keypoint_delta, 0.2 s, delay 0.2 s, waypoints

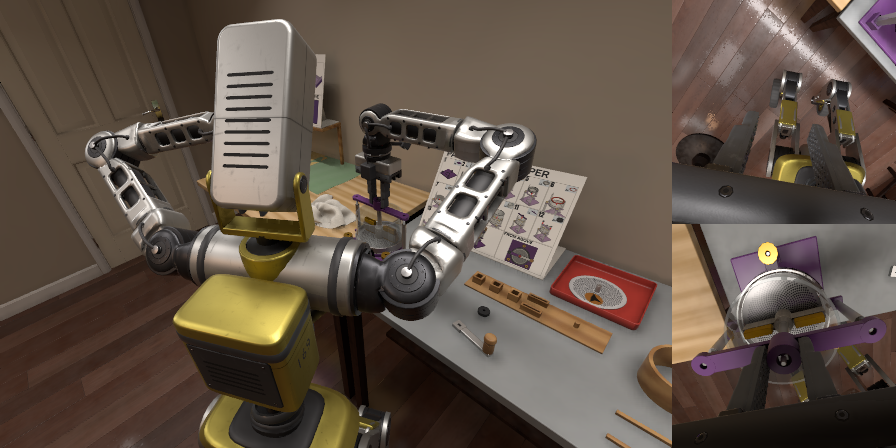R 70 425 763, 0 100 0, 67 0 -74, 29. L -238 381 694, 0 100 0, 94 0 -35, 48. Base. Camera 704, -5 54 84, 100 10 0

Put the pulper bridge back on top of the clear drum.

R499511500520500478481500521 L501499501 B500500500
